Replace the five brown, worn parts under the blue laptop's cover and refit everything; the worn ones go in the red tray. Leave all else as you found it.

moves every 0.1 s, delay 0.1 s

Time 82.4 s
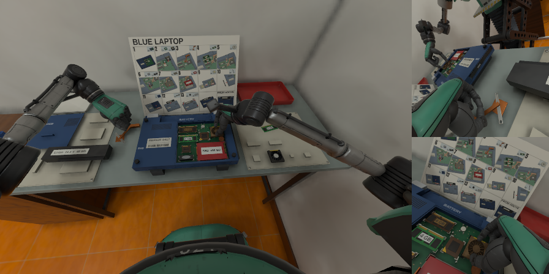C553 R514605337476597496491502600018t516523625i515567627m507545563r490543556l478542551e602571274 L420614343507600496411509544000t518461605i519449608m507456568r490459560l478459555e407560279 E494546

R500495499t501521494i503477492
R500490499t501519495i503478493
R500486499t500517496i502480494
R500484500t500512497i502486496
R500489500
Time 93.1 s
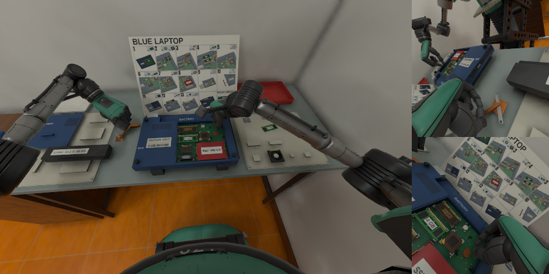C553 R514602339502600498467502594000t515538625i517556626m506543574r490540566l479539560e595573280 L420613343507600496411509544000t517461606i519449608m507456568r490459560l478459555e407560279 E494546

Lt500498500i500503499
hold
R500500499500500501500t500498500i499502500
R501501497499502504500t500497500i499503500 Li501502499
R501502495497504507500 Lt501499499
R501503494496506511500
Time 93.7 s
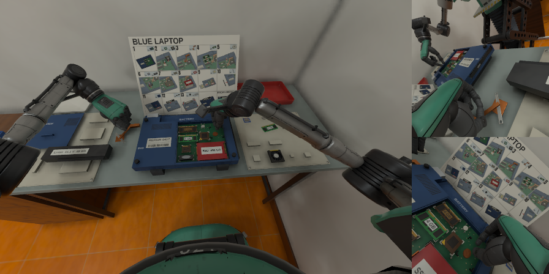C553 R514602338497600496469502595000t515536625i516558626m506543574r490540566l479539560e596574278 L420613343507600496411509544000t517460606i520449608m507456568r490459560l478459555e407560279 E494546

R501504493496507512500
R501503494497505510500
R500502496498503506500
R500501498499502503500
hold
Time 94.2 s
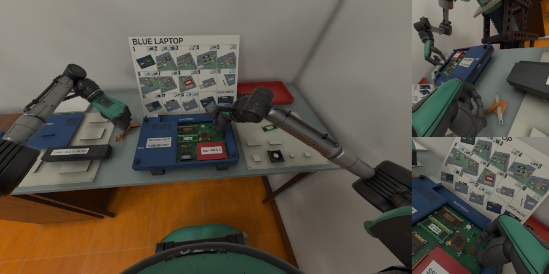C553 R513604335481598493477503597001t515535625i516558626m506543574r490540566l479539560e599576273 L420613343507600496411509544000t518461606i520449608m507456568r490459560l478459555e407560279 E494546

hold
R501500500
hold
R500503500
R500508500
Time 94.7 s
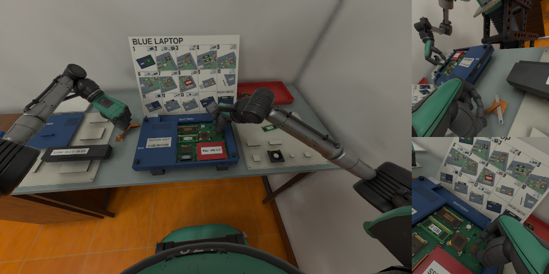C553 R513604335481598493477503597001t515535625i516558626m506543574r490540566l479539560e599576272 L420613343507600496411509544000t518461606i520449608m507456568r490459560l478459555e407560279 E494546

R500510500
R500509500
R500505500e502498499
R500502499
hold
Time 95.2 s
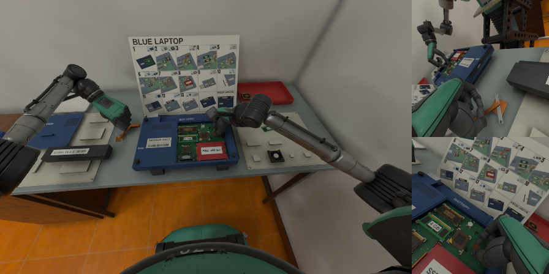C553 R513608335481598493477503597000t515535625i516558626m506543574r490540566l479539560e600576272 L420614343507600496411509544000t518461606i520449608m507456568r490459560l478459555e407560279 E494546

hold
Rt500504500i501496500
Rt500506500i501494500
Ri501493500
Rt500506499
Rt500510497i501488496m500500499l500500499
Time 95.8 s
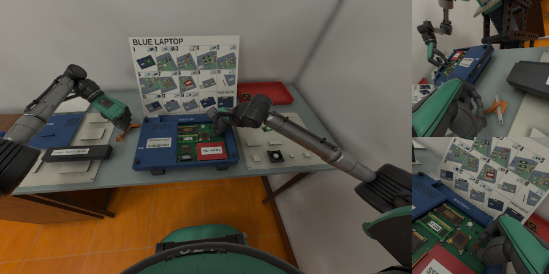C553 R513608335481598493477502597000t515539625i516554626m506543574r490540566l479539560e600576272 L420614343507600496411509544000t518461606i520449608m507456568r490459560l478459555e407560279 E494546

Rt501516494i503484494m500500497r500500497l500500497
Rt502520492i504480492 Lt500498499i500502498
Rm500500497r500500497
Rt501521492m500500497r500500497l501501498
Rt501521492i503483492m500500497l501501498
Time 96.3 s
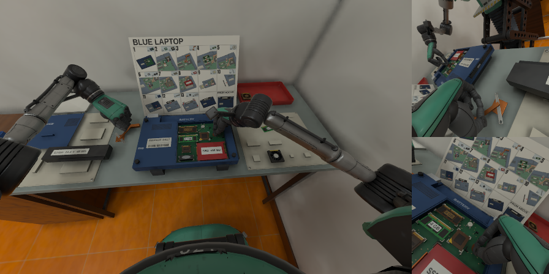C553 R513608335481598493477503597000t516540625i517549625m506543571r490540563l479539557e600576272 L420614343507600496411509544000t518461606i520449607m507456568r490459560l478459555e407560280 E494546

Rm500500497r500500497l501501498
R500501500m500500497r500500497l500500498
R499499500m500500497l500500498
R499498500m500500497r500501497l500500498 Lt500499499
R500496500t502518494i502485494m500500497l500501498 Li500501499
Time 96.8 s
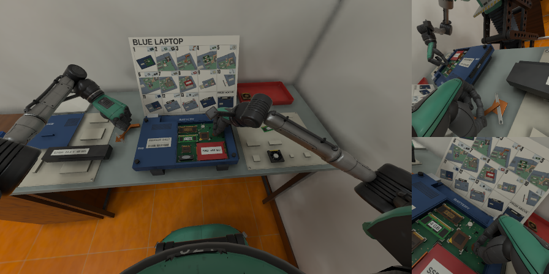C553 R513607335481598493477503597000t515541624i518550625m506543566r490540558l479540553e600576272 L420614343507600496411509544000t517461606i520449607m507456568r490459560l478459555e407560279 E494546

R500493500t502514495i501488495
R500492500t502515495i502486495m500501498r499501499l500501499
R500492499t502512496i502489496m500501499r499502500
R500492499t502516494i503485494m500501500
R500494500i503486494 Li500502499
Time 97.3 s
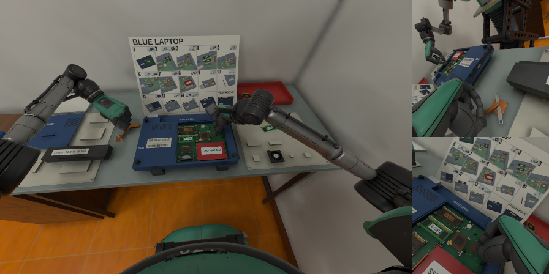C553 R513604335481598493477503597000t515541625i518551626m506544563r490542557l478542552e600575273 L420614343507600496411509544000t517461605i519449607m507456568r490459560l478459555e407560279 E494546

Rm500500501
Rt501513495i498488495m500501499r500501499
Rt500506498i497495498m500501498r500501498l500501498
R500499500t500504498i498496498m501500500r501500500l501500500
R500495500m500499503r500499502l501499502
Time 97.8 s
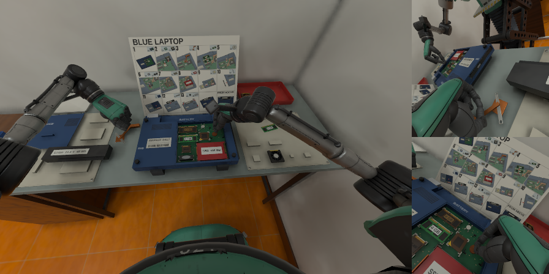C553 R513603335481598493477503597000t514542624i516552626m506545562r490543556l478542551e599575273 L420614343507600496411509544000t517461605i519449607m507456568r490459560l478459555e407560279 E494546

R500490500i501496499m500499504r500499503l501498503
R500487499i501496499m500499504r500499503l500499503
R500487499
R500492500t501504498
R500497500r500500501
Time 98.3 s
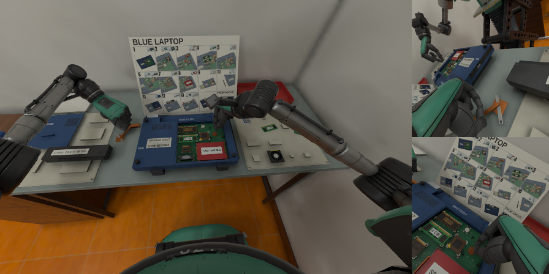C553 R513597335481598493477503597000t514541624i517552626m507544567r490542560l478541554e599574275 L420614343507600496411509544000t517461605i519449607m507456568r490459560l478459555e407560279 E494546

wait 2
Ri501497499
Rt500498500i500506501m500500501
Rt500483503i499520503m500500502r500499501l500499501
Rt499464503i498541501m500500505r500500502
Rt500451499i498548496m499500506l500500502
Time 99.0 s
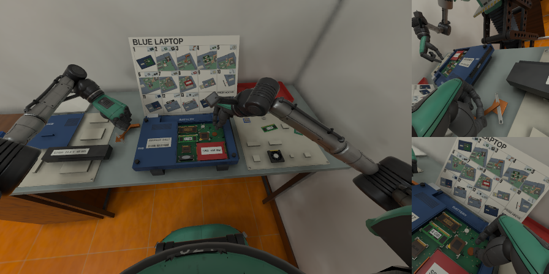C553 R513597335481598493477503597029t514518627i516580629m507543571r490541562l478540555e599574275 L420614343507600496411509544000t517461605i519449607m507456568r490459560l478459555e407560279 E494546

Rt501461497i499535495r500500502l500500503 Lt500498500
Rt501477496i500518496r500500502
hold
Rr500500502l500500501
R500500500500499500500t500504501i500498500r500499502l501499502
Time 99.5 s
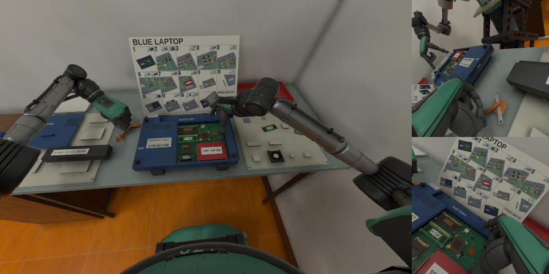C553 R513597335481598493477503597072t515487623i516605624m506544574r490541564l478540558e599574275 L420614343507600496411509544000t517460606i519449608m507456568r490459560l478459555e407560279 E494546

R500500500501495500500t500510502i499493502
R500499500501490500500t500515501i499488501
R500500500502484500500t500514498i499490500
R500500500502479500500t500511494i500493498
R500500500502475499500t500510488i500492490
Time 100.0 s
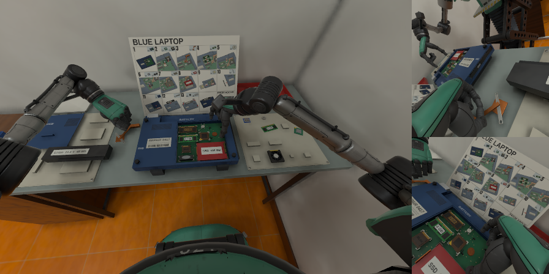C553 R513598335484598491456501590047t515505622i515590625m506544574r490540566l479539560e602572274 L420614343507600496411509544000t517460606i519449608m507456568r490459560l478459555e407560279 E494546

R499500500503472499500t501510485i501488483
R499501500503470500500t501510488i501489484
R499501500503470500500t501512493i501490491
R499500500503470500500t501510497i501490497
R499500500503470499500t501511499i501490500 Lt501499499
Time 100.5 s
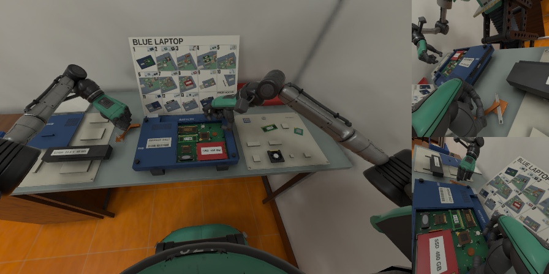C553 R513598335491599487412498548019t517523607i517571608m506544574r490540566l479539560e601569277 L420614343507600496411509544000t517460606i519449608m507456568r490459560l478459555e407560279 E494546

R499500500503470499500t500502499i500499499
R499501500503470499500t500501499i500498499m500500499r500500499l500500499
R499501499503470499500t500496500i501495500m501500500r500500501l500501500
R499501499502470499500t501501500i501495500l500501500
R500501499502470500500t501503500i501496500m500500501l500500501
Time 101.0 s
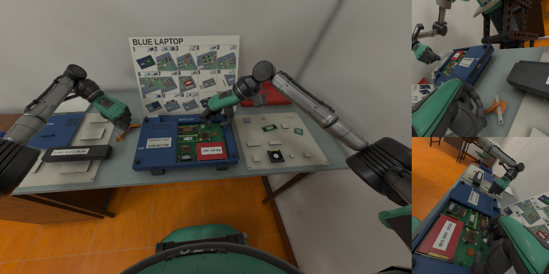C553 R512598335497599488400497499015t517524606i518566608m507544574r490540566l479539560e593568285 L420614343507600496411508544000t518461605i519449607m507456568r490459560l478459555e407560279 E494546

R499501500502469501500i500499500
R499501500502469501500t500504500
R499500499501470501500t500501499i500498499m500500499r500500499l500500499
R500500499501470501500t500504499i501494498m500500497r500500497l500500497
R500501499501470501500t500499500i500499500m501500500r499500500l500500499
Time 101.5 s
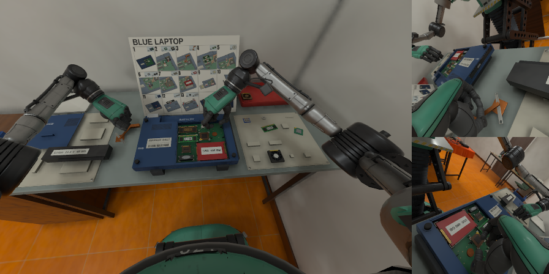C553 R512599334500599490420494441008t518530605i518561606m506543573r490540565l479539558e581566293 L420614343507600496411508544000t518461605i519449607m507456568r490459560l478459555e407560279 E494546

R499501500501470501500t500503499i500497499m500500499r500500499
R499501499501470501500t500500501i499503501m500500502r500500501e480481516
R499500499501469502500t500500501r500500501e485473517
R500500499501469502500e484471517
R500501499500470501500e482473514
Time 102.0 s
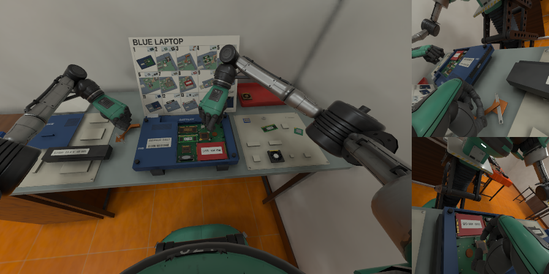C553 R512599334501600491460493409008t518530606i518564607m506543574r490540566l478539559e571555302 L420614343507600496411509544000t518461605i519449607m507456568r490459560l478459555e407560279 E494546

R499500500500471501500e482474511
R500501500501474501500e484477508
R500500500501479501500e487481506
R500499499500486501500
R500501499500491501500e495492502
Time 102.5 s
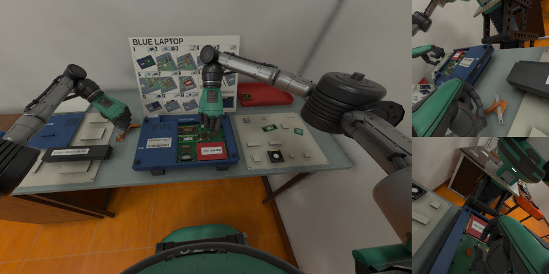C553 R512599334502600492503492400009t518530606i518564607m506543574r490540566l478539559e564545306 L420614343507600496411509544000t518461605i519449607m507456568r490459560l478459555e407560279 E494546

R500500500500493500500
R500500500500495500500e497493501
R500500499500497500500
R500501499
R500507500e499499500
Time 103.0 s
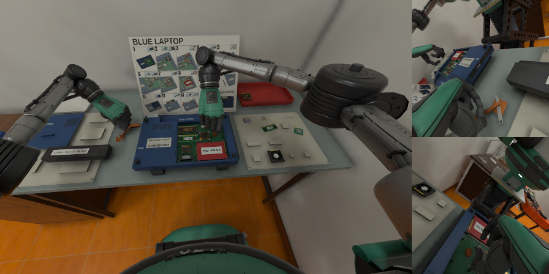C553 R512599334502600492509492401009t518530606i518564607m506543574r490540566l478539559e562542306 L420614343507600496411509544000t518461605i519449607m507456568r490459560l478459555e407560279 E494546

R500514500e498502500
R500515500e497505499
R500514500
R500508500
hold
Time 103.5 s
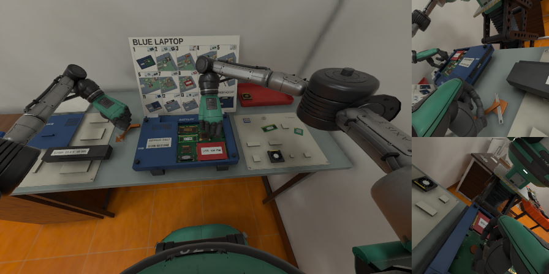C553 R512607334502600492509492401009t518530606i518564607m506543574r490540566l478539559e561544306 L420614343507600496411509544000t518461605i519449607m507456568r490459560l478459555e407560279 E494546

hold
R499506502501500501500
R498512503502500502500
R499512501
R500509500
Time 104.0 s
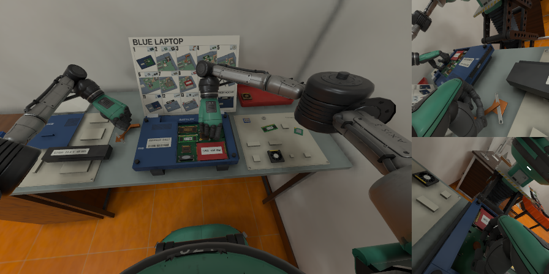C553 R511610335501600494509494401009t518530606i518564607m506543574r490540566l478539559e560546306 L420614343507600496411509544000t518461605i519449607m507456568r490459560l478459555e407560279 E494546

hold
hold
Rt500503500i500498500
Rt500505500i501495500
hold
Ri501495500
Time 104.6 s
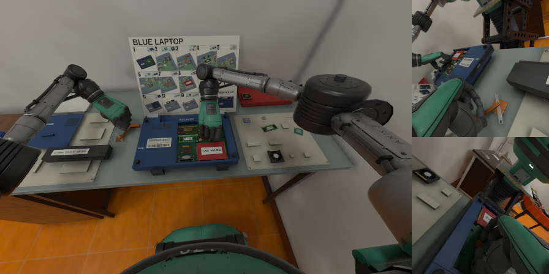C553 R511611335501600494509494401006t518532607i518562608m506543574r490540566l478539559e560546306 L420614343507600496411509544000t518461605i519449607m507456568r490459560l478459555e407560279 E494546

Rt500501499i500498499m500500499
Rt500503497i500496497m500500497r500500497l501500498
R500501500t501506496i501494496
Rm500500497r500500497l501501497
Rt501507497i501493497m500500497r500500497
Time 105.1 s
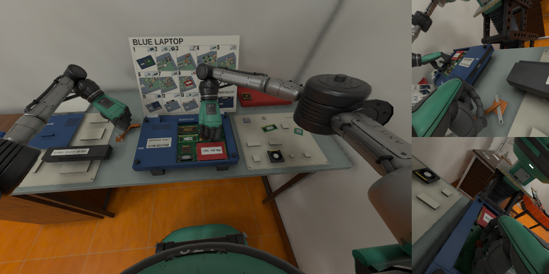C553 R511612335501600494509494401006t517532606i518562608m506543571r490540563l479539557e560546306 L420614343507600496411509544000t518461605i519449607m507456568r490459560l478459555e407560279 E494546

R500497500m500500497r500500497l501500498
R500495500m500500497r500500497l500500498
R500492500m500500497r500500497l500500498
R500491499
R500488499m500500497r500501497l500501498
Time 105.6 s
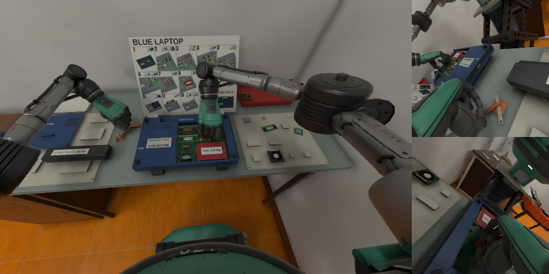C553 R511609335501600494509494401006t517532606i518562608m506544567r490540559l479540554e561545306 L420614343507600496411509544000t518461605i519449607m507456568r490459560l478459555e407560279 E494546

R500488500
R500492500
Rm500501498r500501499l500501498
hold
hold
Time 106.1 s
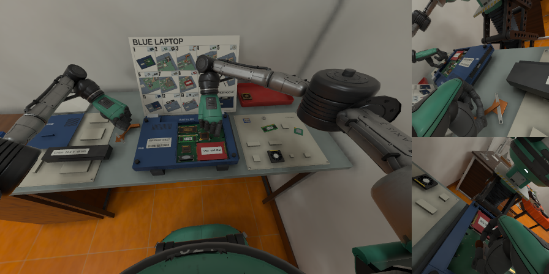C553 R511605335500600494509494401006t517532606i518561608m506544564r490541557l478541551e561544306 L420614343507600496411509544000t518461605i519449607m507456568r490459560l478459555e407560279 E494546

R502483501m500501499r499501499e503490502
R505469503500502500500e507479503
R511473507500511500500e514480501
R518486512500521500500e521490498
R524496517500527501500e526498496
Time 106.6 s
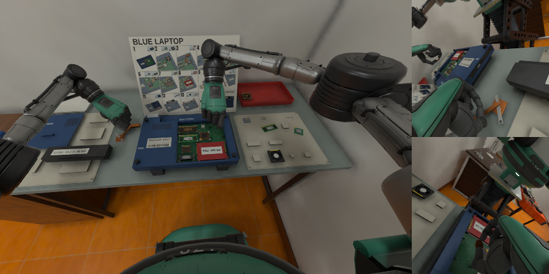C553 R516595338500600494494494400007t517532606i518561608m506545563r490542556l478542551e567537306 L420614343507600496411509544000t518461605i519449607m507456568r490459560l478459555e407560279 E494546

R526500520500530501500e529501493
R527502520501530501500e529503492
R527502520501530501500e529503490
R527502520501530501500
R528503520501530501500
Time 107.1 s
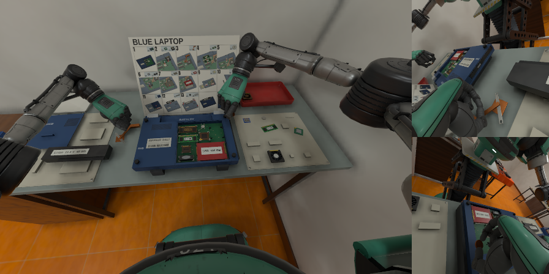C553 R531597350496600497437495422007t517532606i518561608m506545563r490542556l478542551e582538302 L420614343507600496411509544000t518461605i519449607m507456568r490459560l478459555e407560279 E494546

R528503520501530501500
R527503520501530501500
R527502520501530501500
R528502521501530500500
R530502524501531500500
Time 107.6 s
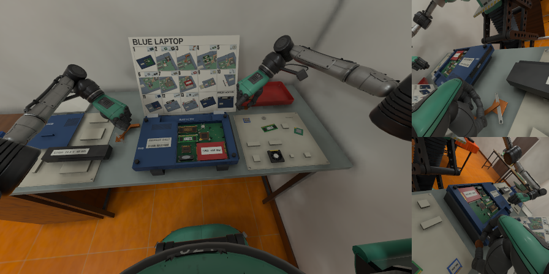C553 R546598361496600501405496469007t517532606i518561608m506545563r490542556l478542551e594540295 L420614343507600496411509544000t518461605i519449607m507456568r490459560l478459555e407560279 E494546

R530503526502531500500
R526503523502531500500e518497487
R521502520501530500500e516495488
R519501520501530499500 Lt500498500
R520502521501530499500
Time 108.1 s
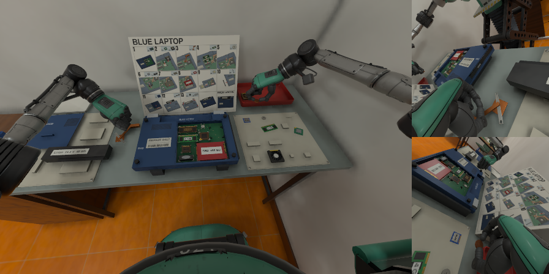C553 R560600373499600504403498525007t517532606i518561608m506545563r490542556l478542551e602539290 L420614343507600496411509544000t518461606i519449607m507456568r490459560l478459555e407560279 E494546

R521503523501530500500
R522503524501530500500
R522503524501530499500
R522502524501530499500e500492502
R522502525500530499500
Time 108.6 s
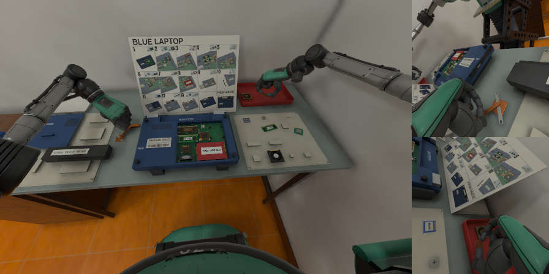C553 R572602386502600504432499573007t517532606i518561608m506545563r490542556l478542551e604538288 L420614343507600496411509544000t517460606i519449608m507456568r490459560l478459555e407560279 E494546

R521502525501530499500 Lt500499499
R521503525501530499500
R521503525501530499500
R520503524500530498500
R519504522500529498500
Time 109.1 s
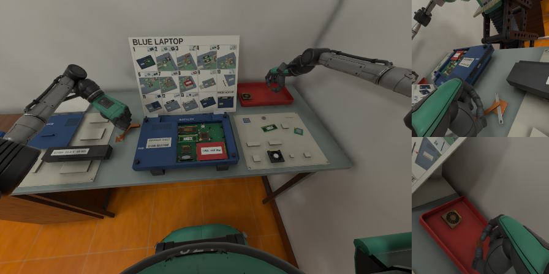C553 R583604398505600501477500597007t517532606i518561608m506545563r490542556l478542551e598536293 L420614343507600496411508544000t517461606i519449607m507456568r490459560l478459555e407560279 E494546

R517510521501525498500
R515519517501520499500
R509531511500512499500
R504539505
R500534502
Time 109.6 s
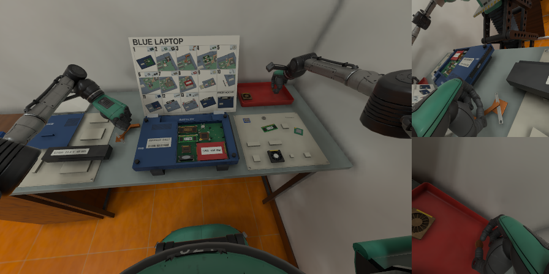C553 R590616405507600500507500600007t517532606i518561608m506545563r490542556l478542551e585543300 L420614343507600496411508544000t517461606i519449607m507456568r490459560l478459555e407560279 E494546

R499522501
R499510500
Rt501506498i501494498r500501500
Rt500502499i500498499
Rt500499500i500501500r500499500
Rt500498500r500499500
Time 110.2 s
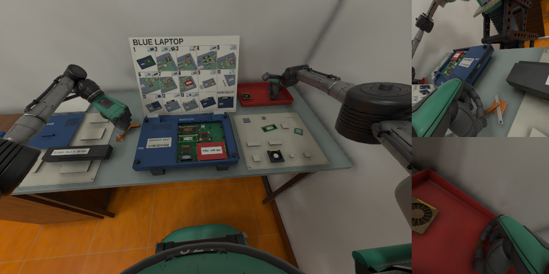C553 R590621405507600500507499600007t517532606i518562607m506545563r490542556l478542551e581547301 L420614343507600496411509544000t517461606i519449607m507456568r490459560l478459555e407560279 E494546

Rt500497501i500502501
Rt500496501i499503501
Rt500494501i499506501m500499502r500500501l500499501
Rt500494501i499507501m500499505r500498503
Rt500494501i499507501m500500506r500499506l500499504
Ri499505501m500500506l501499504
Ri499504501m500500506r500500503l501499506
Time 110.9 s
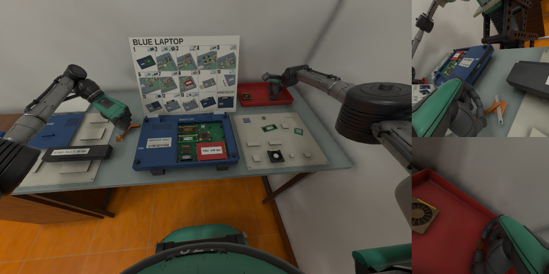C553 R590621405507600500507499600016t517525606i517568607m506545569r490540561l478540554e581547301 L420614343507600496411509544000t517461606i519449607m507456568r490459560l478459555e407560279 E494546

Rt500499501i500500501m500499506r500500505l501499505
Rt500503500i501496499m500499502r500500502l501500503
Rt500506499i501493498m500500497r500501499l500500498
Rt500507499i501493498m500500497r500500497l501500497 Lt500498500
R500500499t500500501i499502501m500500502r500500502l500500501
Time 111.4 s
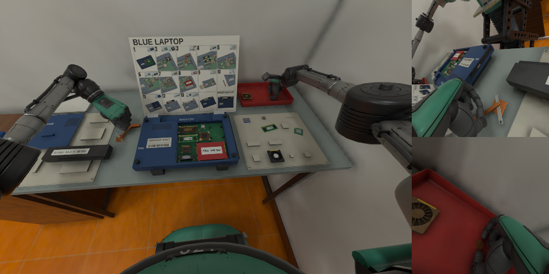C553 R590621405507600500507499600009t517529605i518563606m506544570r490541563l479539556e581547301 L420614343507600496411509544000t517461606i519449607m507456568r490459560l478459555e407560279 E494546

R499485499t500497501m500500502r500500502l500500502e513484498
R499476499t500495502m500500502r500500502l500500502e517478497
R500483498m500500501r500500501l500500502e510487498
Rt500499500
Rr500500501
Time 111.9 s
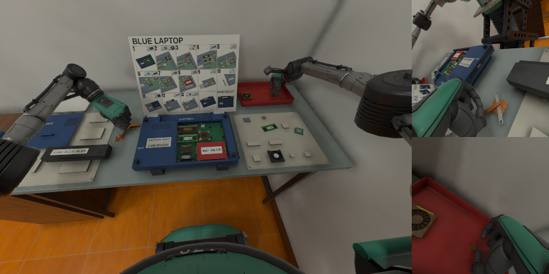C553 R590615405508600500507499600015t517526607i517567607m506544573r490540565l479539559e586541300 L420613343507600496411509544000t517460606i519449608m507456568r490459560l478459555e407559279 E494546

hold
R500495500
R499481498
R498472494500497500500t500503500i500498500 Lt501499499
R494479486500488501500t500502500l500500499
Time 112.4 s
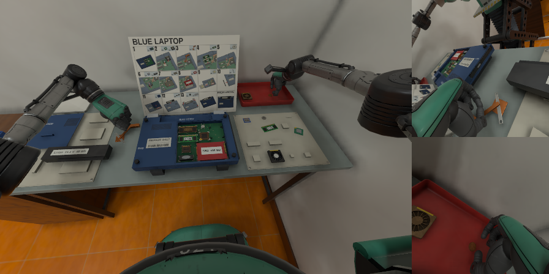C553 R589610404508600500506499600015t517526606i517568607m506544574r490540566l479539560e590537298 L420614343507600496411509544000t517460606i519449608m507456568r490459560l478459555e407560279 E494546

R491490478500480502500t500500501i500499500
R488497473500475502500t500499500i500499500
R486500470499472502500t500503499i500497499m500500499r500500499
R486502468499471503500t500501500i500500501m500500501r500500501l501500500
R485502468499471503500t500503499i500498499m499500500r500500499e518505483
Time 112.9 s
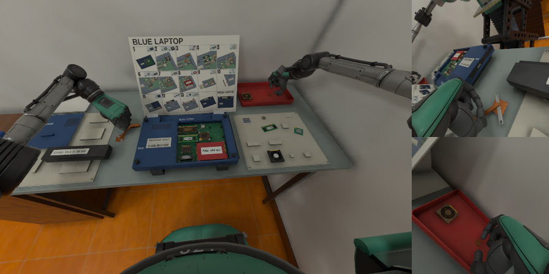C553 R583606392504600502466499594011t517528606i518565607m506543573r490540565l478539559e605537288 L420614343507600496411509544000t518461606i519449608m507456568r490459560l478459555e407560279 E494546

R485502468499471503500t500500501i500501501m500500501r500500501e514504485
R485502469499471503500
R486502469499471503500
R486503469499472503500
R487506472499474503500
